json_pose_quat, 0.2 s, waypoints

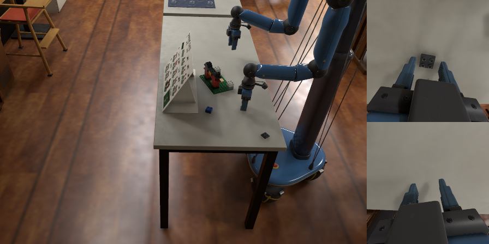R 396 -316 97, 0 0 -100, 25 -97 0, 46. L 383 190 26, 0 0 -100, -20 -98 0, 50. Base. Camera 777 1620 1203, -4 -74 -67, -100 2 4
{"right": {"position": [0.396, -0.316, 0.097], "rotation": [0.001, -0.992, -0.125, 0.002], "gripper": 0.046}, "left": {"position": [0.383, 0.190, 0.026], "rotation": [0.000, 0.995, -0.102, -0.002], "gripper": 0.050}, "base": [0.000, 0.000, 0.000]}

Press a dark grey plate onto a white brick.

{"right": {"position": [0.395, -0.315, 0.097], "rotation": [0.001, -0.992, -0.130, 0.001]}, "left": {"position": [0.384, 0.191, 0.018], "rotation": [0.000, 0.995, -0.101, -0.002]}}
